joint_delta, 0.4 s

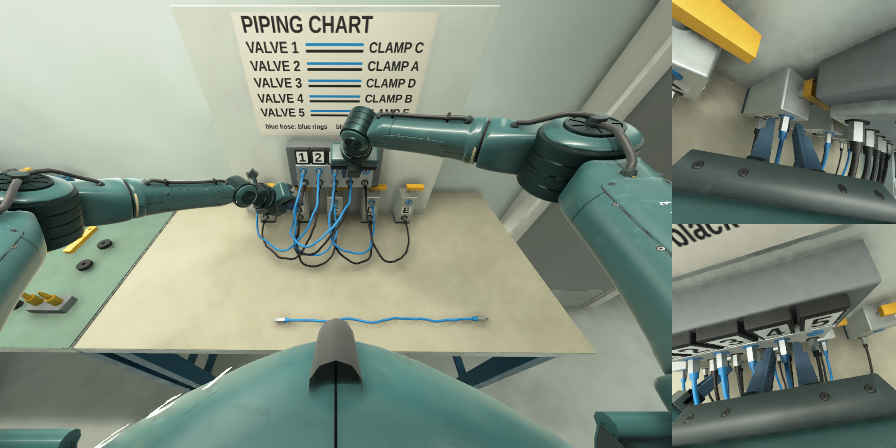R joints 94 14 -100 71 66 -64 66, 655 -42 224, 57 2 -82, 0 -100 -3, 25. L joints 85 33 -113 73 93 -16 51, 657 127 109, 57 -47 -67, -1 -82 57, 25. Torso joints 488. Base. Head 0 45. Camera 111 0 568, 71 0 -71, 0 -100 0

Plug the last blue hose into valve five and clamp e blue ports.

R522510501532507473530500 L573543439587430507614500 T498 B500500500 E500499
